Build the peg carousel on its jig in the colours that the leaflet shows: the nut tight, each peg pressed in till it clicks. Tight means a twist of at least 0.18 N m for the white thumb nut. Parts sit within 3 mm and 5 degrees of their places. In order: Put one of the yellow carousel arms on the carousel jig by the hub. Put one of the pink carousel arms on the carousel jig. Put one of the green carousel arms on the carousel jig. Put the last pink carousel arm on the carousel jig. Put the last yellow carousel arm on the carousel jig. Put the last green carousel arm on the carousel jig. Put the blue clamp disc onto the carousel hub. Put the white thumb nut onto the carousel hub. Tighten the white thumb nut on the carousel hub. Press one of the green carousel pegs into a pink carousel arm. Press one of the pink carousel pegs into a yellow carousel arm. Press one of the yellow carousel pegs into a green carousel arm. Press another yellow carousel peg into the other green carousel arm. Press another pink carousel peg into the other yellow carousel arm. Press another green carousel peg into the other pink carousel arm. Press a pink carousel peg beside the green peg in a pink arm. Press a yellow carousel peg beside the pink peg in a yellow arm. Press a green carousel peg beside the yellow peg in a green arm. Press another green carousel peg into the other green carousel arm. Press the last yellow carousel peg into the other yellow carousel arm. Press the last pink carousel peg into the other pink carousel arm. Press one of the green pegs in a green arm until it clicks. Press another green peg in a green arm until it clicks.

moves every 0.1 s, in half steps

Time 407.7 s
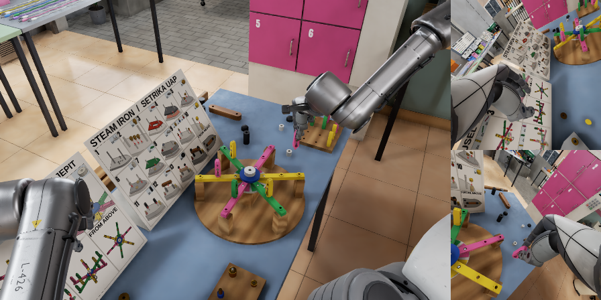C541 R545650442500600504496496600000t517539634i517560635m507549568r489546560e625561432 L427638351500600500507500400032t515473634i525425635m507425635r489456571e463591245

R461502427500514500500t503527489e419492470
R466506437t503527489i505474488
R473512450t503527489
R481518466498500499500t503527489
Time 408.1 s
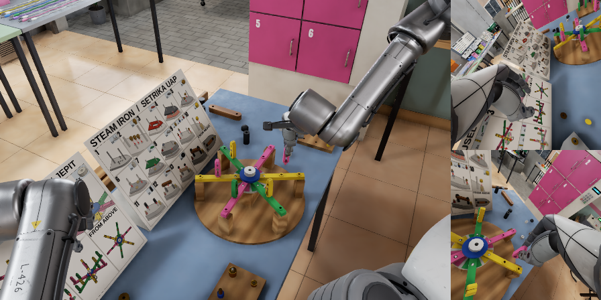C541 R537652428501600505503495600000t517539634i517561635m507549568r489546560e610560427 L427638351500600500507500400032t515473634i525425635m507425635r489456571e463591245

R491524482t503527488
R498522493t503527488
R501514498t503527488
R503506500t503527488
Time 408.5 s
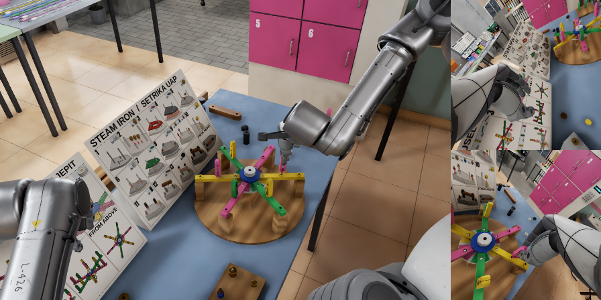C541 R535657426501600504503496600000t517539634i517561635m507549568r489546560e606563427 L427638351500600500507500400032t515473634i525425635m507425635r489456571e463591245

Rt503527489i505473487
Rt503527489
Rt503527489
Rt503527489
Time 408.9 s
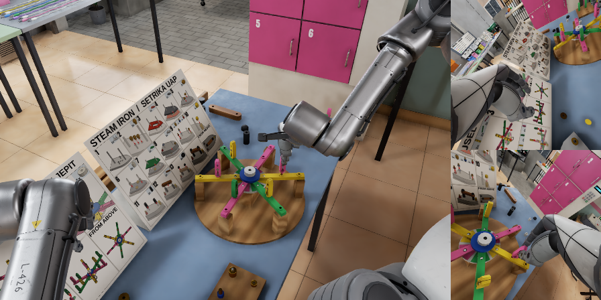C541 R535657426501600504503496600000t517539634i518561635m507549568r489546560e606563427 L427638351500600500507500400032t515473634i525425635m507425635r489456571e463591245

R503500500t503527489
R503504500t503527489
R503506500t503527489
Rt503527489
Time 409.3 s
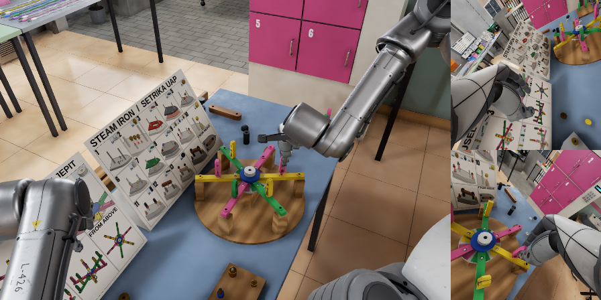C541 R535658426501600504503496600000t517539634i518561635m507549568r489546560e606564427 L427638351500600500507500400032t515473634i525425635m507425635r489456571e463591245

R503502500t503527489
R503502500t503527489
R503504500t503527489
R503504500t503527489
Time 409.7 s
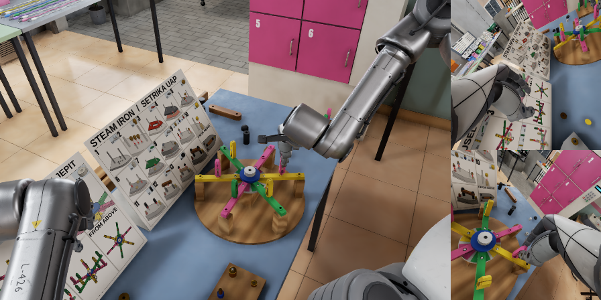C541 R535659426501600504503496600000t517539634i518561635m507549568r489546560e606564427 L428638351500600500507500400032t515473634i525425635m507425635r489456571e463591245

R503504500t503527489
Rt503527489
Rt503527489
Rt503527489
Rt503527489
Rt503527489
R506504499t503527489
R506508499t503527489
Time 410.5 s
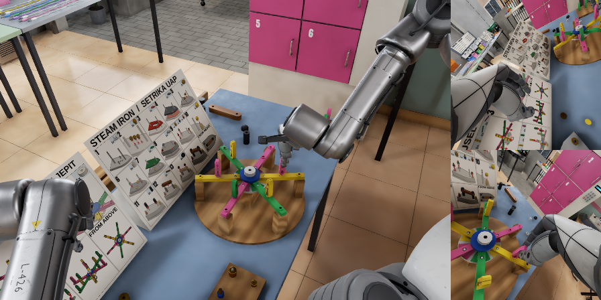C541 R536659427501600504503496600000t517539634i518561635m507549568r489546560e606565428 L428638351500600500507500400032t515473634i525425635m507425635r489456571e463591245

R503510500t503527489
R503512500t503527489
R503514500t503527489
R503514500t503527489
